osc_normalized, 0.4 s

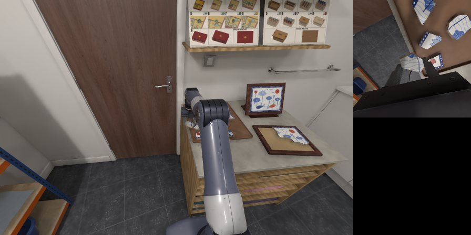R 674 -3 904, -1 0 -100, -7 -100 0, 56. Base. Camera 27 145 1492, 77 -7 -63, -10 -100 0

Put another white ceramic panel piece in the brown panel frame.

[-0.001, 0.006, 0.001, 0.000, 0.000, 0.000, 0.17, 0.011, -0.068, 0.000]
